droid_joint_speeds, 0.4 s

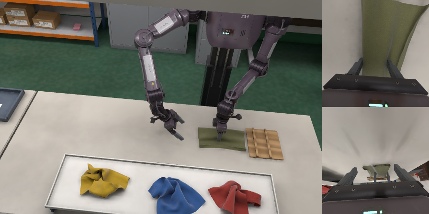R joints 63 54 -105 75 -34 33 25, 462 -225 862, -1 67 -74, -100 -1 0, 110. L joints 8 -6 -35 75 8 -85 -62, 432 -17 818, 0 0 -100, 100 2 0, 69. Torso joints 865. Base. Camera 1524 -283 2130, -69 -4 -72, -9 100 3

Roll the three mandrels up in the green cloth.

[0.00, 0.00, 0.00, 0.00, 0.00, 0.00, 0.00, 0.00, -0.01, -0.01, 0.02, 0.01, -0.01, 0.01, -0.01, 0.41, 0.000, 0.000, 0.000, 0.000]
